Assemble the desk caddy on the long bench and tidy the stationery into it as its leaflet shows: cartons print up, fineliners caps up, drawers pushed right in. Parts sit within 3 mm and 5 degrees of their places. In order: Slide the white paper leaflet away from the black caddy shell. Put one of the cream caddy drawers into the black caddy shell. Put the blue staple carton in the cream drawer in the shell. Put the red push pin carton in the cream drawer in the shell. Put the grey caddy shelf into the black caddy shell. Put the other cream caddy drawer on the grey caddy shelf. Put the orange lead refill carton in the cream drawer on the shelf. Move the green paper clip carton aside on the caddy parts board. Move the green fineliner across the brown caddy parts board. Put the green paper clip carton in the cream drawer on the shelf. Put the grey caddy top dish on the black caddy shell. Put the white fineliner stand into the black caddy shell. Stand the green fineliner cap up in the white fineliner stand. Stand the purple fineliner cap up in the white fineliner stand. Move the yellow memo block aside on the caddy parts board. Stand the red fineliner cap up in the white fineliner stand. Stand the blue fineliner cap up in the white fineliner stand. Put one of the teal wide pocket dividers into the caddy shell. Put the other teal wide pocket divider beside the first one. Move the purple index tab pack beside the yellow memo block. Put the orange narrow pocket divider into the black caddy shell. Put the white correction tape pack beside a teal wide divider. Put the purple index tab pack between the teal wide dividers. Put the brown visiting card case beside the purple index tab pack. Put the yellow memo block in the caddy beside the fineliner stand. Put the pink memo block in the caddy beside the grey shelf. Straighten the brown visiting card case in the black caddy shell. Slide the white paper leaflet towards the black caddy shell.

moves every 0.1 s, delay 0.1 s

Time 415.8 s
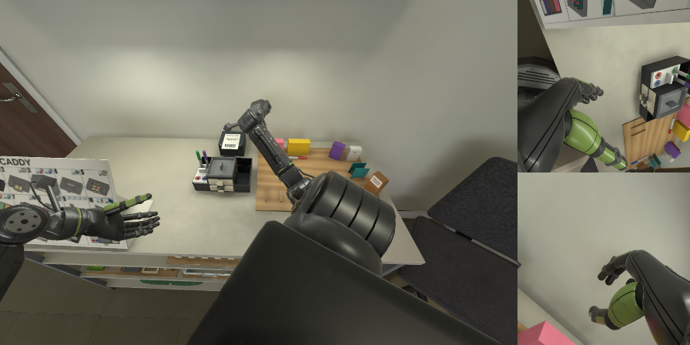C547 R510608431537578550489450586045t515517624i523577625m506577625r490540566l479539559e536612329 L426609318584520551528404492096t515512623i521394624m504394625r487393622l472396602e402586215 E442547

R559513493481500514500
R555517487479500515500
R549520485478501515500
R542521488480502513500
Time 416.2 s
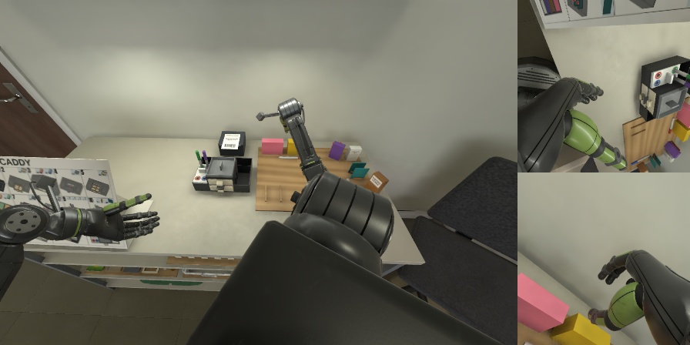C547 R534616428517595525498475597048t514515625i524578625m506578625r490540566l479539560e548610328 L426609318584520551528404492096t515512623i521394624m504394625r487393622l472396602e401586215 E442547

R535520492484502511500
R526517494488502509500
R518512495491502506500
R509506497495501503500
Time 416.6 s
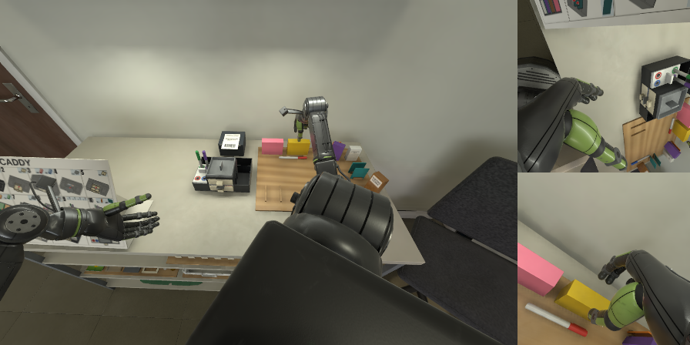C547 R547625424502600503503497600048t514515625i524578625m506578625r490540566l479539560e553607328 L426609318584520551528404492096t515512623i521394624m504394625r487393622l472396602e401586215 E442547

R503500498
hold
hold
R501502501
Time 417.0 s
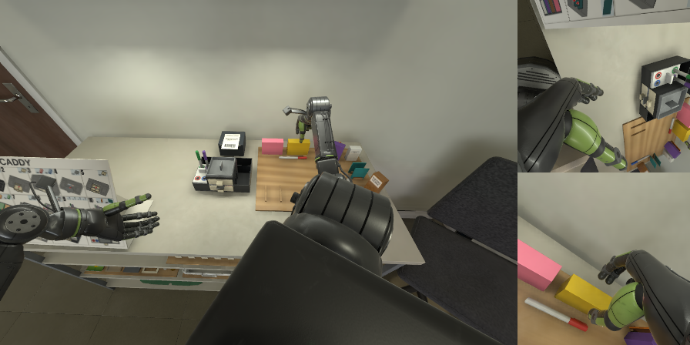C547 R549626423500600500504500600048t514515625i524578625m506578625r490540566l479539560e553606329 L426609318584520551528404492096t515512623i521394624m504394625r487393622l472396602e401586215 E442547

R502505503
R502511502
R501518499
R501519498
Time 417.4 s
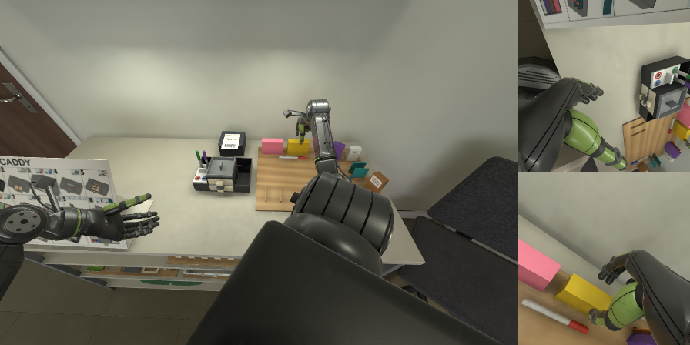C547 R550630425500600500504500600048t514515625i524578625m506578625r490540566l479539560e553606329 L426609318584520551528404492096t515512623i521394624m504394625r487393622l472396602e401586215 E442547

R501515499
R500508498
R500501498
hold
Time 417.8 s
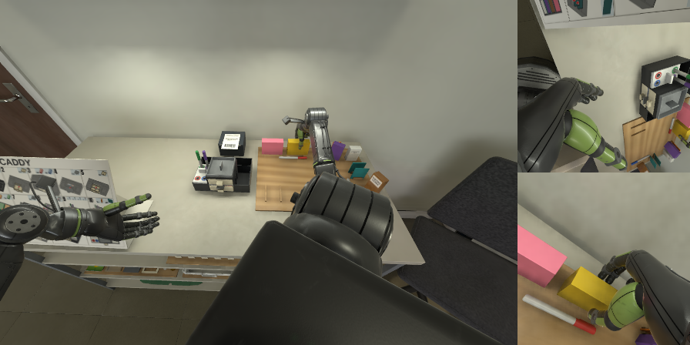C547 R550636424500600500504500600048t514515625i524578625m506578625r490540566l479539560e552608327 L426609318584520551528404492096t515512623i521394624m504394625r487393622l472396602e401586215 E442547

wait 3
Rt501506500i500495500m500496501
hold
Rt500506500m500495500
Rt500505500i500496500m500494500
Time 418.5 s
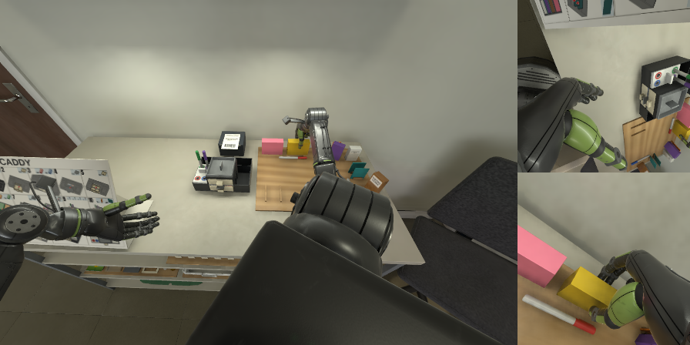C547 R550636424500600500504500600038t515521625i523573625m506574626r490540566l479539560e552608327 L426609318584520551528404492096t515512623i521394624m504394625r487393622l472396602e401586215 E442547

Rt500504500i500496500m500494500
Rt500505500i500496500m500495500
Rt500505500i500496500m500494500
Rt500500499i500496500m500499499
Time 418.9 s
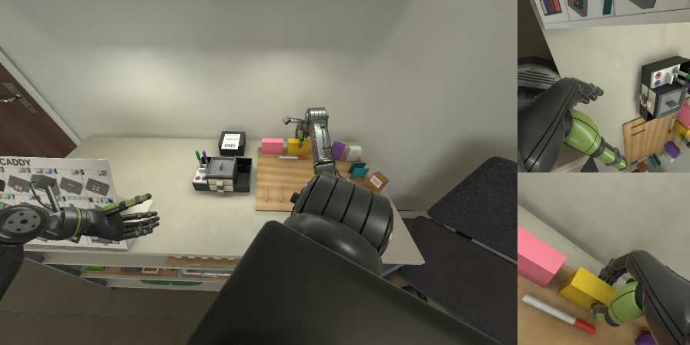C547 R550636424500600500504500600030t515524625i524568625m506568626r490540566l479539560e552608327 L426609318584520551528404492096t515512623i521394624m504394625r487393622l472396602e401586215 E442547

Rt500502499i501500500m500499499
Rt501512497i500497499m500495498r500500499l500500499
Rt502523494i499492498m500490497r500500497l500500497
Rt502528491i498488496m499487495l501500497
Rt502526492i498488497r500500497
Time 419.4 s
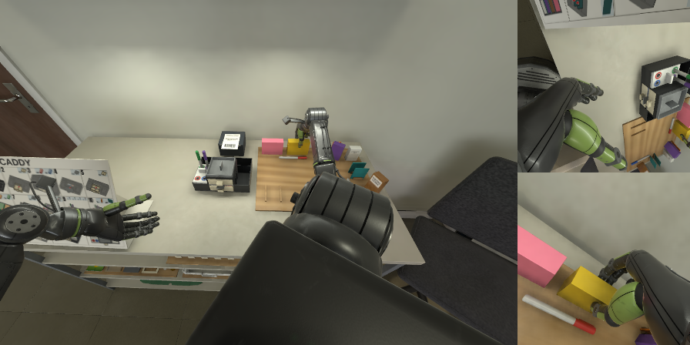C547 R550636424500600500504500600027t515526624i524568625m507568625r490540564l479539558e552608327 L426609318584520551528404492096t515512623i521394624m504394625r487393622l472396602e401586215 E442547

R500495499m499486495r500500497l501501498
R500490499l500500498
R500485499r500500497l500500498
R500482498m500487495r500500497l500500498
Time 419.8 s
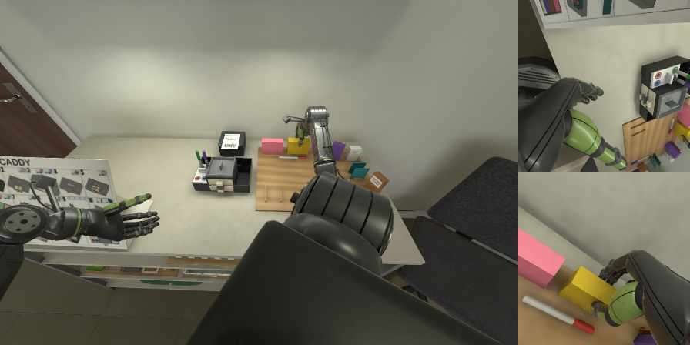C547 R550634424500600500504500600027t515527624i523568625m506568625r490540561l479539555e552608327 L426609318584520551528404492096t515512623i521394624m504394625r487393622l472396602e401586215 E442547

R500479497
R499476498r500501497l500501498
R499480499
R500489499
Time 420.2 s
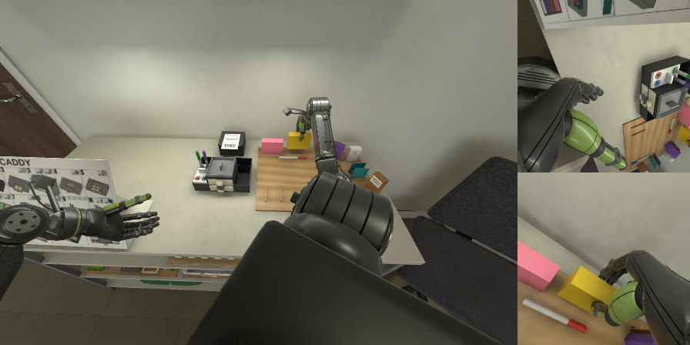C547 R549626424500600500504500600027t515527624i523568625m506568625r490541558l479540553e553606329 L426609318584520551528404492096t515512623i521394624m504394625r487393622l472396602e401586215 E442547

Rr499501499l500501499
hold
hold
R505498482r500502499l500501499
R510499464
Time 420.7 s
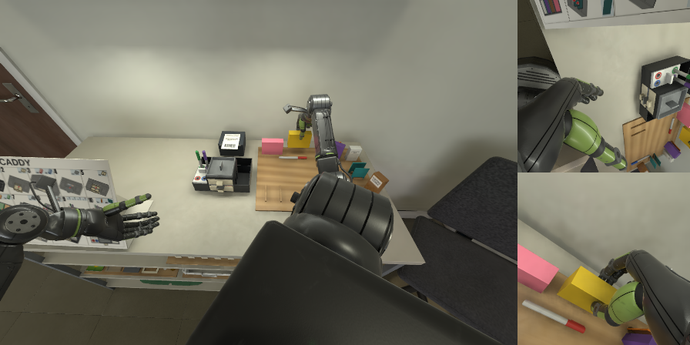C547 R549624424500600500504500600027t515527624i523568625m506568625r490542556l478541551e553605330 L426609318584520551528404492096t515512623i521394624m504394625r487393622l472396602e401586215 E442547

R512500451
R513500444501500501500
R513501444
R512503451
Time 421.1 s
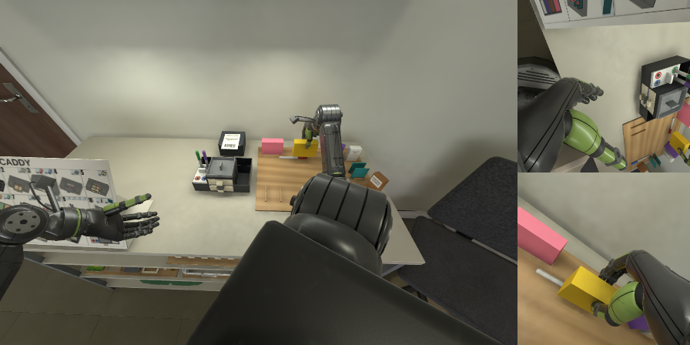C547 R554625405500600501504499600027t515527624i523568625m506568625r490543556l478542551e557615315 L426609318584520551528404492096t515512623i521394624m504394625r487393622l472396602e401586215 E442547

R508514468
R504524486
R502524496
R501517499
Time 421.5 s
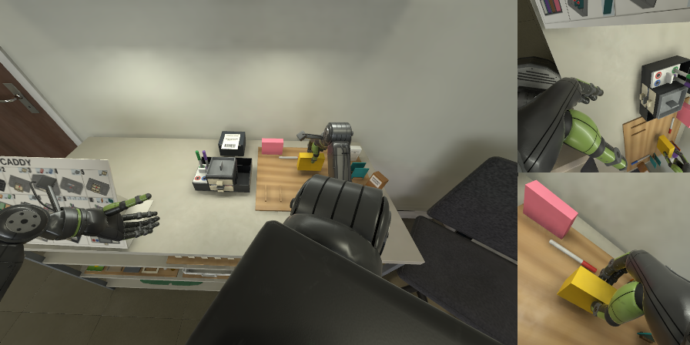C547 R557631392499600501504499600027t515527624i523568625m506568625r490543556l478542551e557621302 L426609319584520551528404492096t515512623i521394624m504394625r487393622l472396602e401586215 E442547

R501508499
R500501498
hold
hold
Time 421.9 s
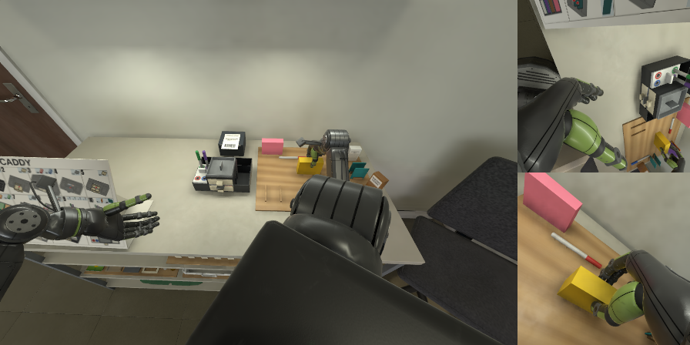C547 R558636391499600501504499600027t515527624i523568625m506568625r490543556l478542551e556622300 L426609319584520551528404492096t515512623i521394624m504394625r487393622l472396602e401586215 E442547

Rt502519495i499491498m500490497
Rt501506499i500497499m500497499
Rt500499500i500501500m500501500
Rt500497500i500503500m500503500
Rt500495500i500505500m500505500
Rt500493500i500506500m500506500r500498504l500498503
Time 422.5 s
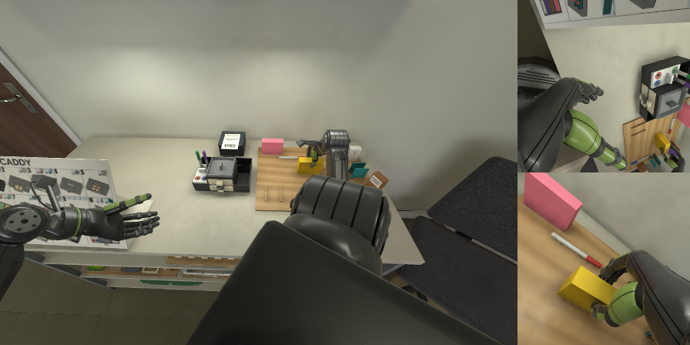C547 R557636391499600501504499600032t515524624i523571625m506571626r490543556l478542551e556622300 L426609319584520551528404492096t515512623i521394624m504394625r487393622l472396602e401586215 E442547

Rt500495500i500503500m500504500r500499503l500499503
Rt500498500m500501500r500498507l501498506
R501497499r500499504l501499503
R500490500r500500504
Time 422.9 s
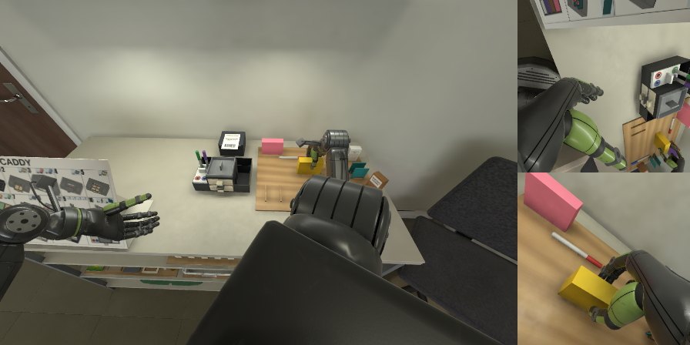C547 R557636391499600501504499600041t515519624i524575625m506575626r490541561l478540555e556623300 L426609319584520551528404492096t515512623i521394624m504394625r487393622l472396602e401586215 E442547

R500482501r500500502l500500502
R500477500r500500502
R501476499r500500502
R501485499r500500502l500500502
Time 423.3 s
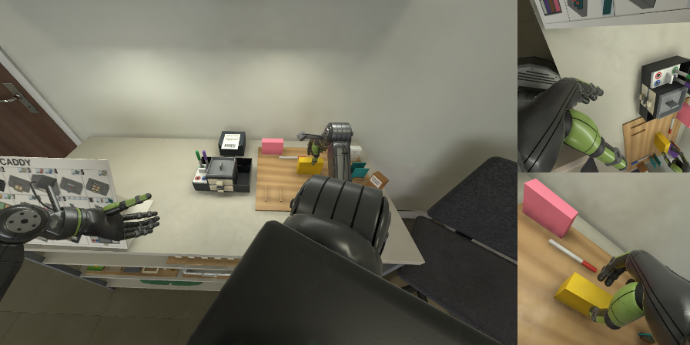C547 R557629392499600501504499600041t515519624i523575625m506575626r490541564l478540558e557621303 L426609319584520551528404492096t515512623i521394624m504394625r487393622l472396602e401586215 E442547

Rr500499501
Rr500499501
Rl501499501
hold
Rt500497501i500504501m500496498
Rt500488502i497515502m499482487
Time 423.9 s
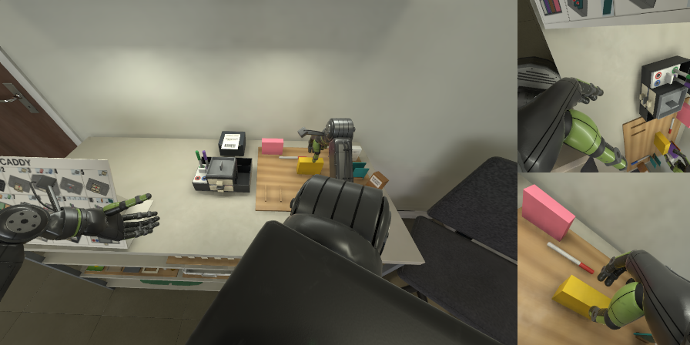C547 R558627392499600501504499600041t515519624i523575625m506574626r490540566l479539560e558620304 L426609319584520551528404492096t515512623i521394624m504394625r487393622l472396602e401586215 E442547

Rt500477500i495521501m499470467
Rt500474498i494525498m500476458
Rt500481497i494517496m501488465
Rm501497485
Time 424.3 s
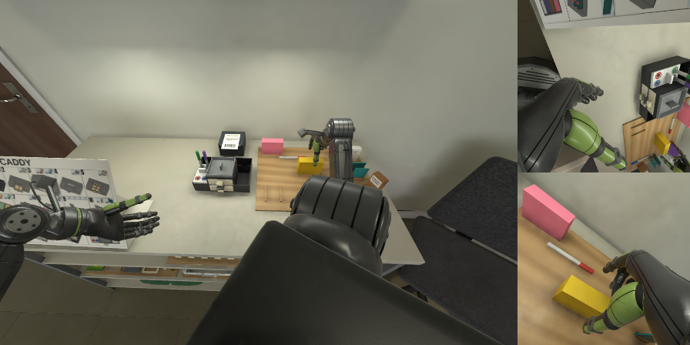C547 R558627392499600501504499600067t515491624i517603625m506544582r490540566l479539560e558620304 L426609319584520551528404492096t515512623i521394624m504394625r487393622l472396602e401586215 E442547

Rm500499494
Rm500500497
Rt500499500
hold
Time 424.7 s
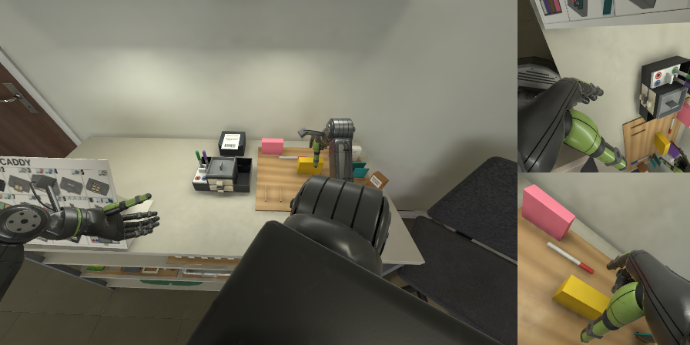C547 R558627392499600501504499600071t515488623i515606624m506543575r490540566l479539560e558620304 L426609319584520551528404492096t515512623i521394624m504394625r487393622l472396602e401586215 E442547

hold
hold
R501489513t500514501i500483500
R500483529500499500500i500482498
R499495542t500514501i500485494
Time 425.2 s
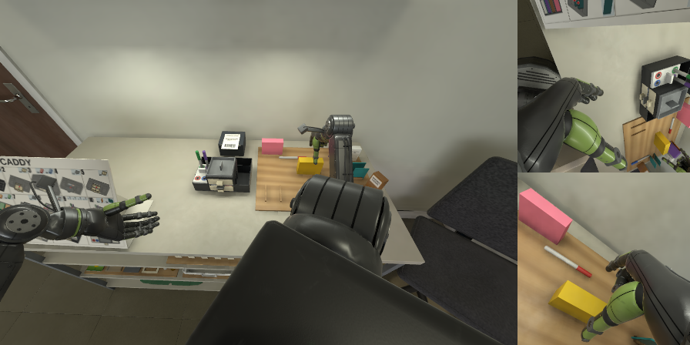C547 R558623399499600501503499600056t515496624i515591624m506543575r490540566l479539560e559617311 L426609319584520551528404492096t515512623i521394624m504394625r487393622l472396602e401586216 E442547

R498514546499499499500i501487484
R498532532500499499500i501489486
R499543514t500500497i501490490
R501541503t501504493i501490497
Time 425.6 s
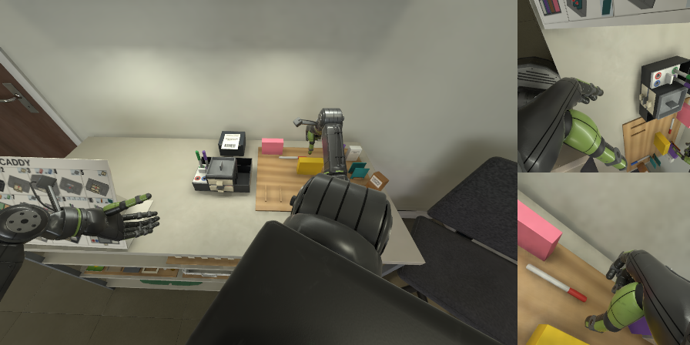C547 R557633412500600499502501600041t515504625i516577609m506543575r490540566l479539560e557612319 L426610318584520551528404492096t515512623i521394624m504394625r487393622l472396602e401586215 E442547

R502529501501500500500t501510486i501495500
R501515500t501511484i501495500
Rt500510488i500496500
Rt501509494
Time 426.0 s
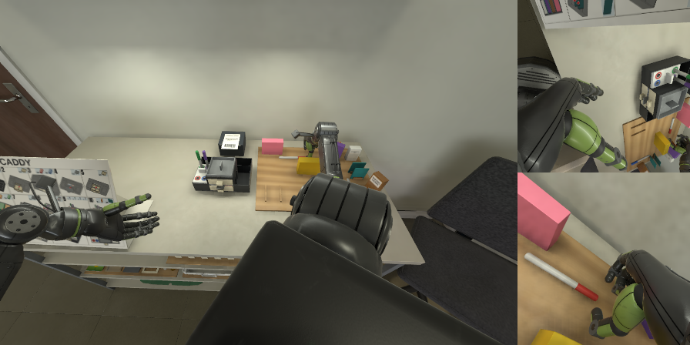C547 R557644414500600500502500600026t516516610i517569608m506543575r490540566l479539560e555615317 L426609318584520551528404492096t515512623i521394624m504394625r487393622l472396602e401586215 E442547

Rt501510498i500498500
Rt501503499
Rt500501500
Rt500502500
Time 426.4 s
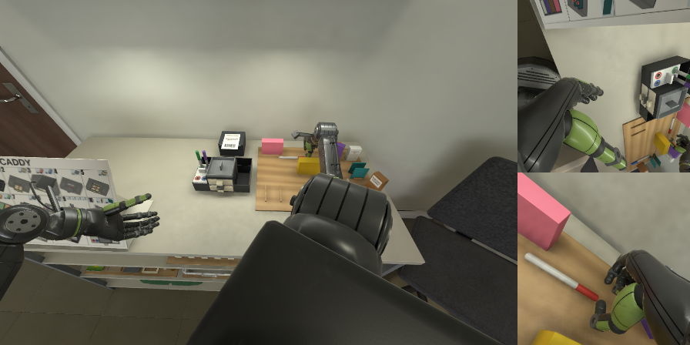C547 R557644414500600500502500600016t517524606i517567608m506543575r490540566l479539560e555615316 L426609318584520551528404492096t515512623i521394624m504394625r487393622l472396602e401586215 E442547

R500499499
R499502499500501500500t500502499i500497499m500500499l500500499
R498506499t500501500i500500501
R498512499500501500500i500501500
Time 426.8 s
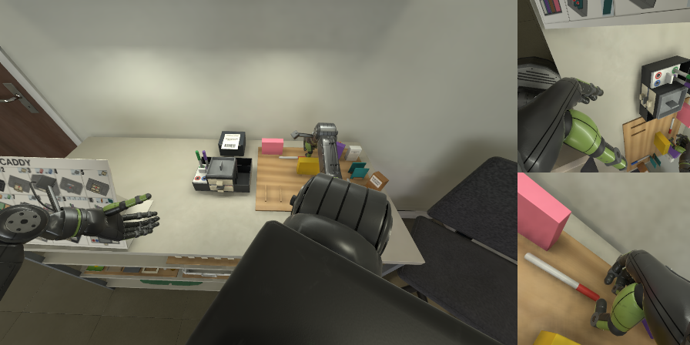C547 R557645414500600500503500600013t517526606i517565607m506543574r490540566l479539560e555615316 L426609318584520551528404492096t515512623i521394624m504394625r487393622l472396602e401586215 E442547

R498517499i500501500
R499517499
R500513498
R500507498
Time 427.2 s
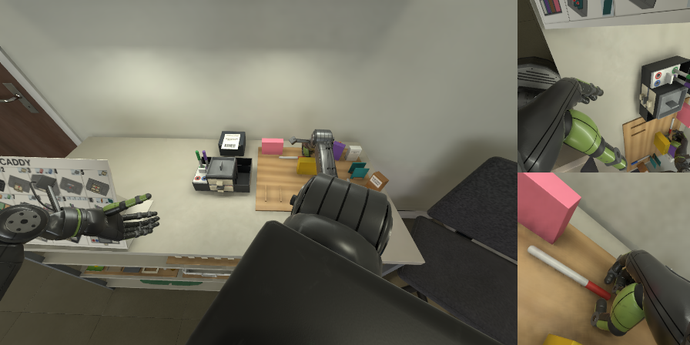C547 R556653414500600499503501600013t517527606i517567607m506543574r490540566l479539559e553617315 L426609318584520551528404492096t515512623i521394624m504394625r487393622l472396602e401586215 E442547

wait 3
Ri500500501
Rt500505500i500496501
hold
Rt501504500i501495500
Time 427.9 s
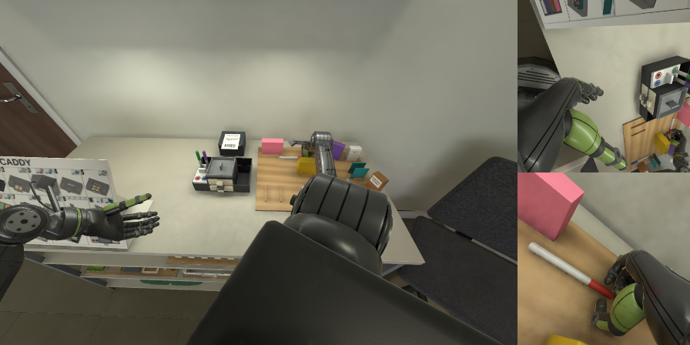C547 R556654414500600500503500600012t517528606i518566607m506543574r490540566l479539559e553617315 L426609319584520551528404492096t515512623i521394624m504394625r487393622l472396602e401586215 E442547

Rt501502500i501495500m500501501
Ri500495500
Rt500502500i500496500
Rt500503500i500496501
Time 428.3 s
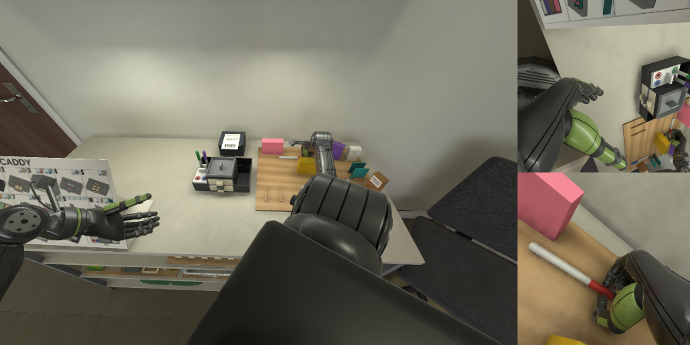C547 R556654414500600500503500600005t518532606i518560607m506544574r490540566l479539559e553617315 L426609319584520551528404492096t515512623i521394624m504394625r487393622l472396602e401586215 E442547

R500497498t500501500i500500501
R500492498t500501499i500498499m500500499r500500499
R501487499t500502498i501496497m500500497r500500497l500501498
R501480500501500500500l501500497
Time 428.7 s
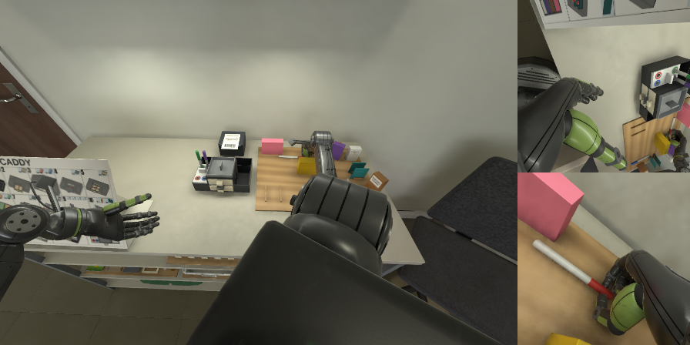C547 R556653413500600499503501600003t518533607i518559608m506544574r490540566l479539559e553617315 L426609319584520551528404492096t515512623i521394624m504394625r487393622l472396602e401586215 E442547

R501480499t500505498i501494497m500500497r500500497l501500497
R501488499i501494497m500500497r500500497l501501498
Rt500505498i501493497m500500497r500500497l500500498
Rm500500497r500500497l500500498
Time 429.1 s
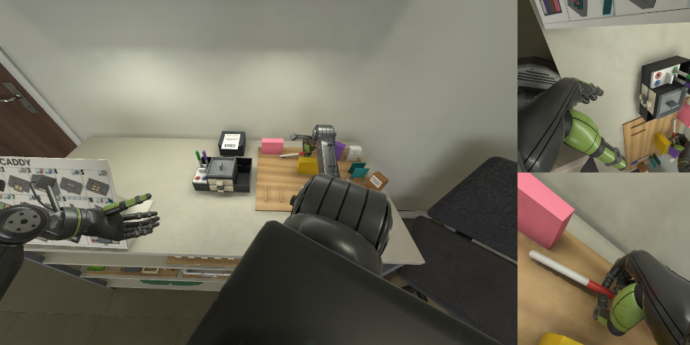C547 R557647414500600500503500600002t518534606i518558608m506544570r490540562l479539556e554616316 L426609319584520551528404492096t515512623i521394624m504394625r487393622l472396602e401586215 E442547

R500498499m500500497r500500497l500500498
R498491498m500500497l500501498
R494475496502498498500
R491458495503497496500m500500497r500501498l500501498
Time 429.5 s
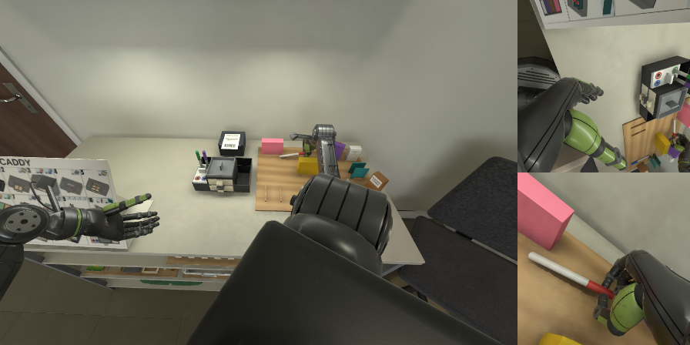C547 R556645414500600500503500600001t518535605i518557608m506544567r490540559l479540553e554616316 L426609318584520551528404492096t515512623i521394624m504394625r487393622l472396602e401586215 E442547

R488446495503497495500
R486439495504496494500
R485439494504495494500t501505499m500501498r499501499l500501499
R485441493504495495500
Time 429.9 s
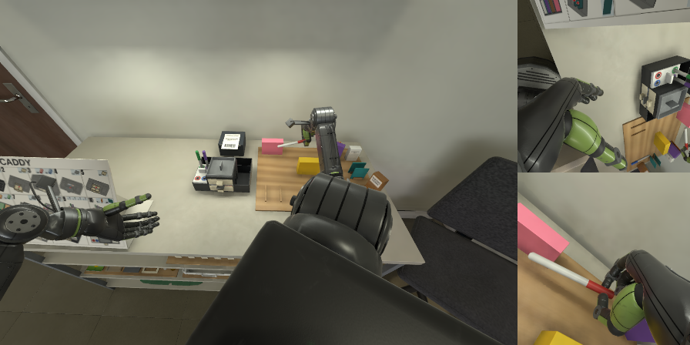C547 R551620412509599507497493600001t518535605i518557608m506544564r490541557l478541551e557611321 L426609318584520551528404492096t515512623i521394624m504394625r487393622l472396602e401586215 E442547

R483440492504495494500
R479442491506495493500i501493495r500502499e507479520
R471450490509493490500
R464464487512491487500
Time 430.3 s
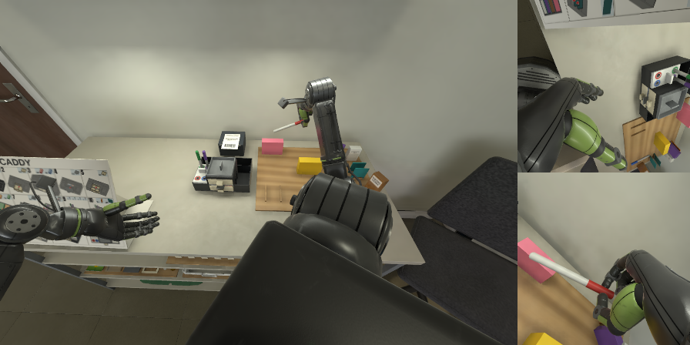C547 R542595409519597517488485598002t518535606i518557608m506545562r490542556l478542551e560603328 L426609318584520551528404492096t515512623i521394624m504394625r487393622l472396602e401586215 E442547

R458481486514491486500
R454494486514490485500
R449499487513489485500
R444500488512489484500
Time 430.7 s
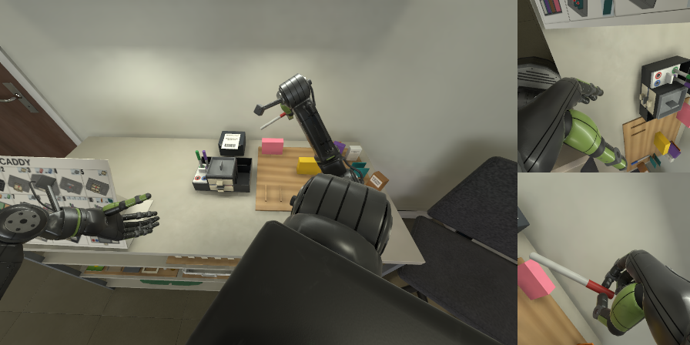C547 R526588405534587537471472592002t518535606i518557608m506545562r490543556l478542551e561602329 L426609319584520551528404492096t515512623i521394624m504394625r487393622l472396602e401586215 E442547

R441501488511489484500
R442502486510489484500
R442501481510488485500
R443499476511488485500
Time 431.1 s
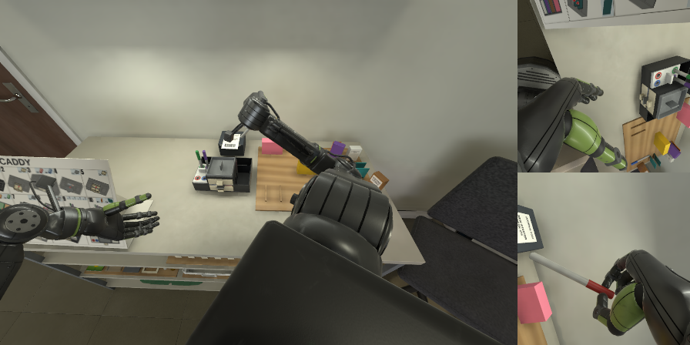C547 R501588401546568557449468580002t518535606i518557608m506545562r490543556l478542551e557596336 L426609319584520551528404492096t515512623i521394624m504394625r487393622l472396602e401586215 E442547

R444499473512488485500
R444501472511487485500
R446501471509487484500
R447501469507486483500
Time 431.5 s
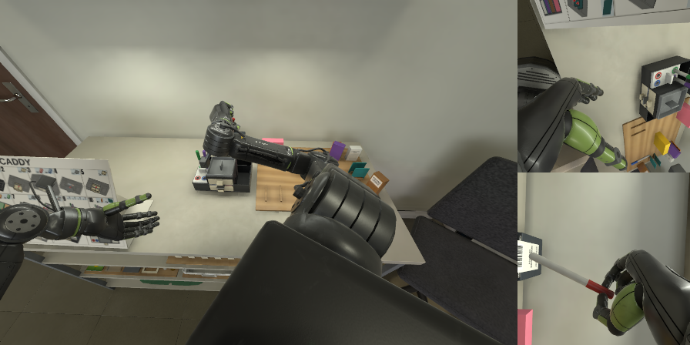C547 R476588391548546575429470563002t518535606i518557608m506545562r490543556l478542551e543597341 L426609319584520551528404492096t515512623i521394624m504394625r487393622l472396602e402586215 E442547

R449502470505486483500
R451506473504486482500
R453512476504486483500
R458521480504487486500
